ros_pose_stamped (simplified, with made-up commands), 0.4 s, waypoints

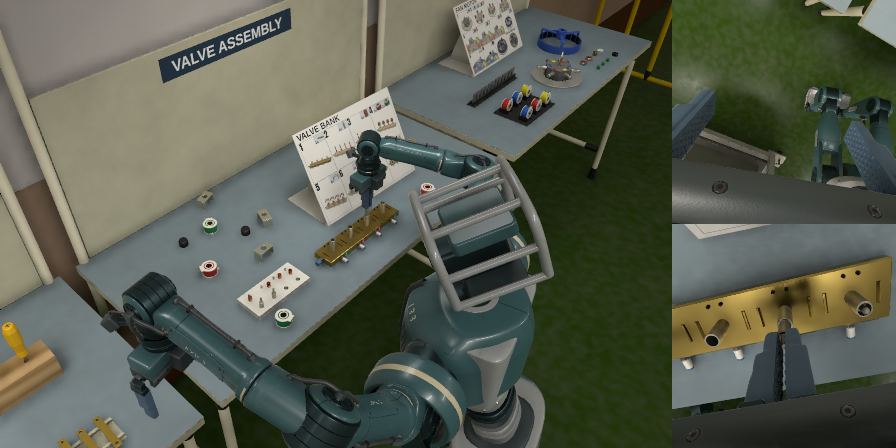R 466 -442 924, 0 0 -100, -23 -97 0, 5. L 395 427 1189, 0 0 -100, 0 -100 0, 110. Base. Camera -115 796 2039, 36 -66 -66, -88 -48 0
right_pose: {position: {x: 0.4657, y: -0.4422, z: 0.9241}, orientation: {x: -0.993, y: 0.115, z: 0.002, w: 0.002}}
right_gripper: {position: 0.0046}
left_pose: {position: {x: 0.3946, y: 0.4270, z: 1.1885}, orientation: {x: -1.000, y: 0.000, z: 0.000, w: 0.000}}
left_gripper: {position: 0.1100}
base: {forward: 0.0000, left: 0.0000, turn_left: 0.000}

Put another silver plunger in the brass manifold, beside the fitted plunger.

right_pose: {position: {x: 0.4664, y: -0.4418, z: 0.8971}, orientation: {x: -0.993, y: 0.115, z: 0.002, w: 0.002}}
right_gripper: {position: 0.0000}
left_pose: {position: {x: 0.3948, y: 0.4269, z: 1.1886}, orientation: {x: -1.000, y: 0.000, z: 0.000, w: 0.000}}
base: {forward: 0.0000, left: -0.0001, turn_left: 0.000}
